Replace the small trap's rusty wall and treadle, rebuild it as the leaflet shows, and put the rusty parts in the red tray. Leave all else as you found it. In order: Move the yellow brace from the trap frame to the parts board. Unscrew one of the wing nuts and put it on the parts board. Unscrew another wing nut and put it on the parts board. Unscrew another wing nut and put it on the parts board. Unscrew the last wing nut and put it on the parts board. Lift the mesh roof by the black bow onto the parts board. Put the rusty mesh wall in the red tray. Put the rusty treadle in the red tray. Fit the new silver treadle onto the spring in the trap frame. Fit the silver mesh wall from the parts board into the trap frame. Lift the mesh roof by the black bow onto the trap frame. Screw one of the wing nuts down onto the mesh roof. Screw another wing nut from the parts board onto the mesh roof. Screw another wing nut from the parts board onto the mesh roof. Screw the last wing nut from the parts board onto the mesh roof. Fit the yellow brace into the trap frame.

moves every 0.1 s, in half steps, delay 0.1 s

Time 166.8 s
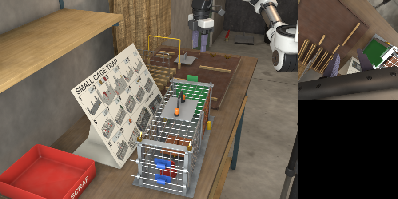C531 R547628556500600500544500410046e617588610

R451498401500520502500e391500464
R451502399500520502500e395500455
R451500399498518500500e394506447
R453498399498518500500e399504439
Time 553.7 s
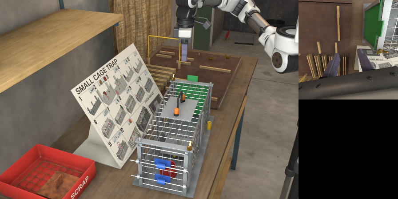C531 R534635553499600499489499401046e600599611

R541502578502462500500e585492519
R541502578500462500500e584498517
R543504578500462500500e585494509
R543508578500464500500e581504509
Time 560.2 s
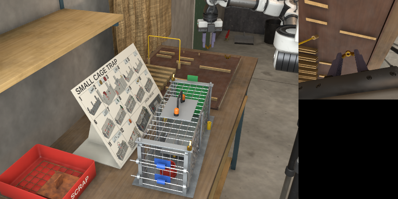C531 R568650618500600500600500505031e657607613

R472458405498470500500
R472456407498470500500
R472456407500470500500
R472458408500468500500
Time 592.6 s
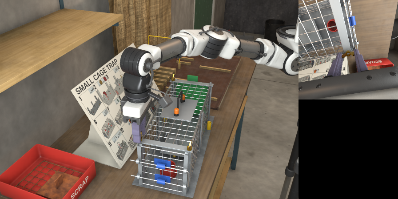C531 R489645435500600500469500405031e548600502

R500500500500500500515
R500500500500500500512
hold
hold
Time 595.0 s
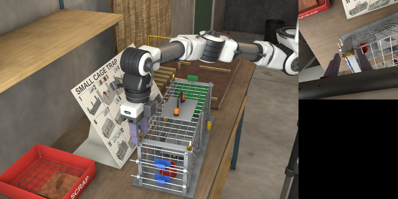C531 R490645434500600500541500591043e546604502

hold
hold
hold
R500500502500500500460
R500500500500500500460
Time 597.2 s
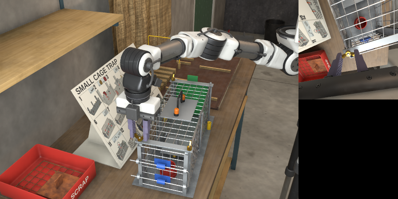C531 R489645434500600500588500452031e547602503

R502500500500610500500
R502500500500610500500
R502500500500610500500
R500500500500606500500
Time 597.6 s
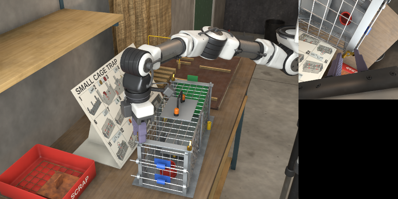C531 R489645434500600500529500404031e547601502

R500500500500590500500
R500500500498568500500
R500500500498540500500
hold
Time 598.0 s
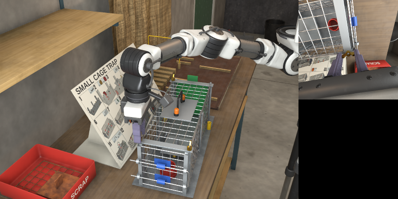C531 R489645435500600500472500404031e548600502

hold
hold
R500500498500500500514
R500500498500500500512
hold
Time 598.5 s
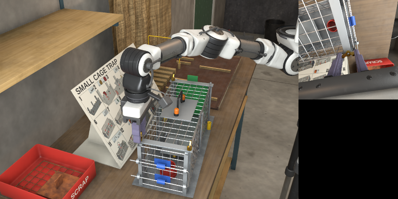C531 R489645435500600500469500405031e548600502

hold
hold
hold
R500500500500486500500
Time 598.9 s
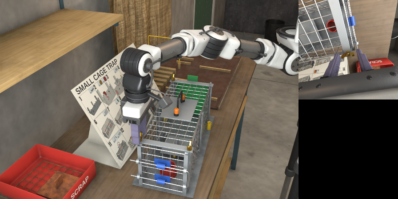C531 R489645434500600500469500405043e548600502

R500500500500464500500
R500500502500436500500
R500500502500412500500
R500500502500396500500
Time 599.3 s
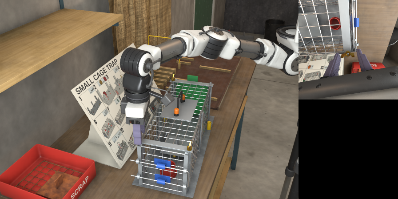C531 R489645434500600500492500400043e548600502

R500500500500392500500
R500500500500390500500
R500500498500390500500
R500500500500390500500
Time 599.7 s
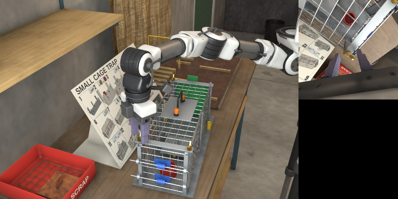C531 R489645434500600500562500422043e547601503

R500500500500392500500
R498500500500392500500
R498500500500390500500
R500500500500390500500
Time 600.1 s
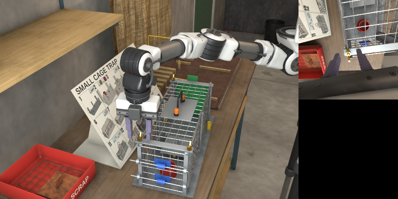C531 R489645434500600500599500487043e547603502

R500500500500390500500
R500500500500390500500
R500502500500390500500
R502500500500402500500
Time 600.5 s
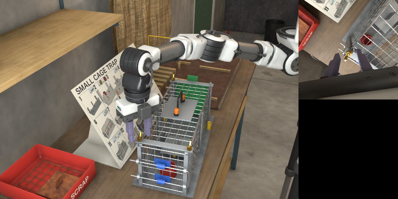C531 R489645434500600500579500561043e547604502

R502500500500420500500
R500500500500446500500
hold
R500500500500494500500
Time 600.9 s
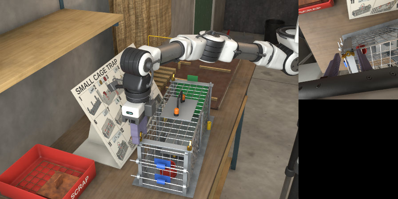C531 R489645434500600500533500594043e546604503

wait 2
R500500500500500500460
R500500500500500500460
R500500500500500500460
hold
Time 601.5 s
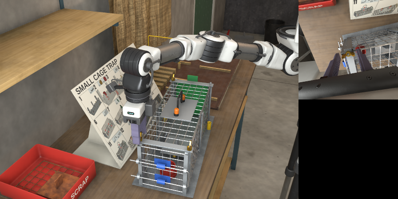C531 R489645434500600500531500595043e546604503

R500500500500500500467
hold
R500500500500514500500
R500500500500536500500
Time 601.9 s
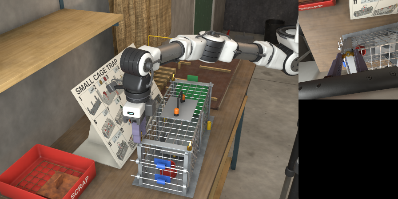C531 R490645434500600500531500595031e546604503

R500500500500564500500
R500500500500588500500
R500500500500602500500
R500500500500608500500
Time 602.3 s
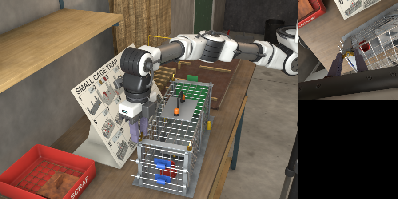C531 R490645434500600500566500575031e546604503

R500500500500610500500
R500500500500610500500
R500500500500610500500
R498500498500610500500
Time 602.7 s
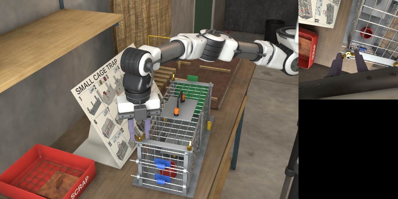C531 R489645434500600500600500508031e547603503

R498500498500610500500e504490498
R500500498500610500500
R500500500500610500500
R500500500500610500500
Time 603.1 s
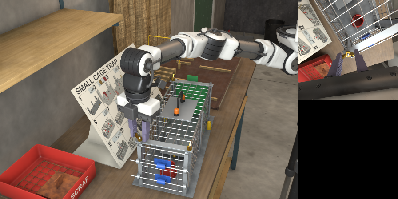C531 R489645434500600500577500436031e547601503

R500500500498610500500
R500500500498610500500
R500500500500598500500
R500500498500580500500
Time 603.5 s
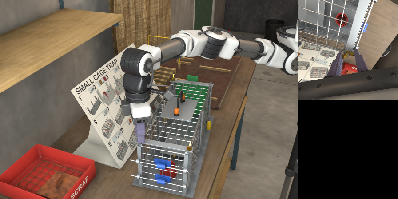C531 R489645434500600500510500400031e547600503

R500500498498554500500
hold
R500500500500506500500
hold
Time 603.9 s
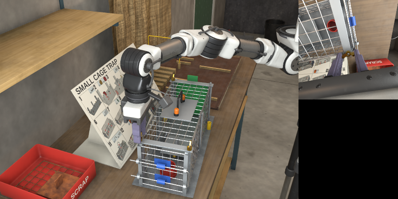C531 R489645434500600500469500405031e547600503

hold
R500500500498500500515
R500500500498500500512
hold
R500500498500500500500
hold
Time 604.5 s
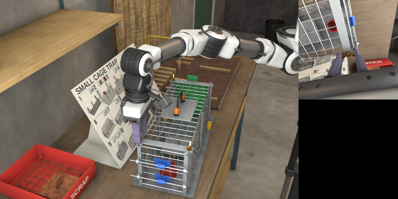C531 R490645434500600500469500405035e547600503

R500500500
R500500502500488500500
R500498502500464500500
R500500500500436500500
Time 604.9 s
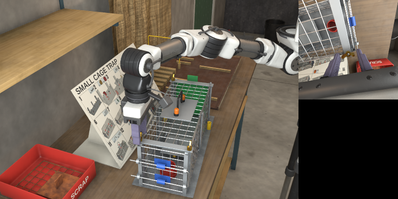C531 R490645434500600500472500404043e547600503

R498500500500412500500
R500500500500398500500
R500500498500392500500
R500502498500390500500
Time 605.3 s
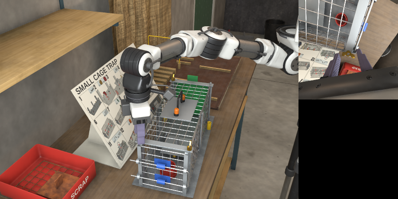C531 R489645435500600500528500404043e547601503

R500502498500390500500
R500502502500390500500
R500500502500390500500
R500500502500390500500
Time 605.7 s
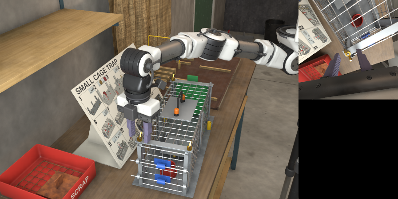C531 R489645434500600500587500451043e547602503

R500498500500390500500
R500498500500390500500
R500500500500392500500
R500502500500392500500
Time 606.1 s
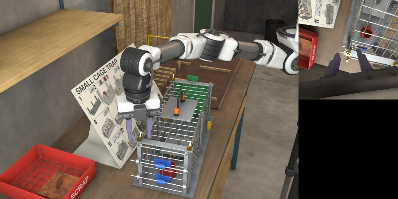C531 R489645435500600500596500526043e546603503

R500502500500390500500
R500500500500400500500
R500500500500420500500
R500498500500448500500
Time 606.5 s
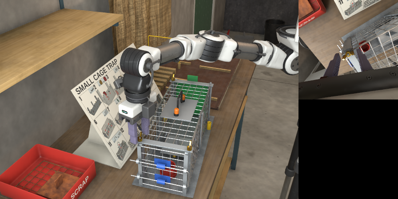C531 R490645435500600500553500585043e546604503

R500500500500474500500
hold
R500500500
hold
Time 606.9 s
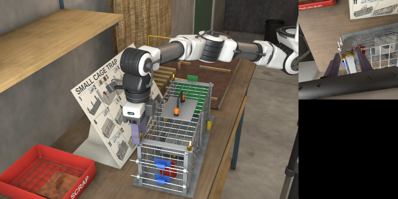C531 R490645435500600500530500595043e546604503

R500500500500502500460
R500500500500500500460
R500500500500500500460
R500500500500500500466
hold
